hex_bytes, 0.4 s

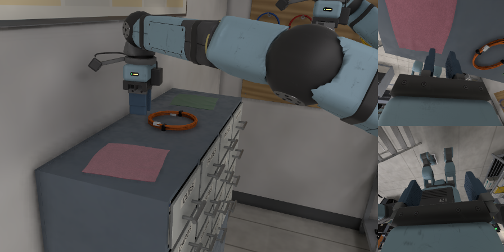R 309 84 782, 0 100 0, 32 0 95, 94. L -100 235 732, 0 100 -1, 13 1 99, 26. Camera 1446, 2 35 94, 100 -6 0

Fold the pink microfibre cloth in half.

8007FF8008008008000008528ADAFD8308097FEB92
